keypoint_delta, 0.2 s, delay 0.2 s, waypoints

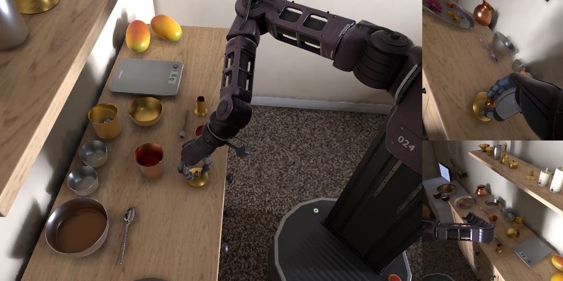R -35 722 474, 0 100 0, -94 0 -34, 21, tips 13 23 105, 20 56 105, 5 56 105, -8 34 55, -18 33 50. Camera 1553, 0 78 63, 100 0 0

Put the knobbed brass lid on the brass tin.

R499500500488499495514499504t500508500i500493500m500493500r500500500l500500500
